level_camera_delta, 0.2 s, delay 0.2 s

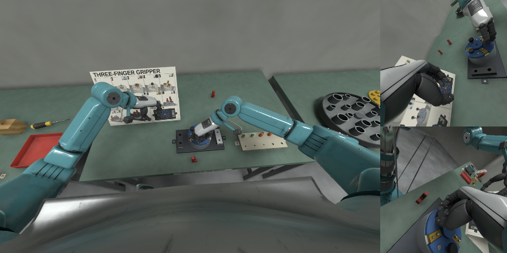R 56 551 271, 0 100 0, -97 0 -22, 13, tips 15 33 124, 24 61 125, 6 61 125. L -173 479 357, 0 100 0, -71 0 -70, 30, tips 15 -24 124, 24 -70 125, 6 -69 125. Base. Camera 651, 0 85 53, 100 0 0

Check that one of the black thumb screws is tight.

R500500501500553499487t503521493i498488496m500489495 Lt500500500i500500500m500499500 B500500500
